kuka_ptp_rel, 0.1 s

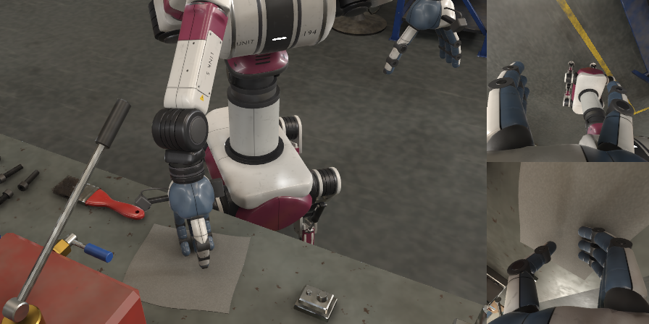R joints 151 -10 -25 91 -129 35 -46, 712 -322 24, 32 0 -95, -95 0 -32, 35, tips 0 -28 145, 23 25 145, 0 24 145, -23 24 145. L joints 153 53 75 116 121 97 -29, 487 236 201, 0 0 -100, 0 -100 0, 126, tips 0 76 145, 23 -74 147, 0 -74 147, -23 -74 147. Torso joints 105. Camera 1348 -418 727, -76 22 -62, 29 96 -2

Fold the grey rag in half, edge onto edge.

R: PTP_REL {A1 0.22, A2 0.03, A3 -0.03, A4 0.20, A5 -0.01, A6 0.02, A7 -0.11}
R: GRIP(40.6)
R: SET_index({index_x 0.0, index_y 1.8, index_z 1.5})
R: SET_middle({middle_x 0.0, middle_y 2.1, middle_z 1.4})
R: SET_ring({ring_x 0.0, ring_y 2.2, ring_z 0.7})
L: PTP_REL {A1 0.04, A2 0.02, A3 0.02, A4 0.06, A5 0.02, A6 0.01, A7 0.04}
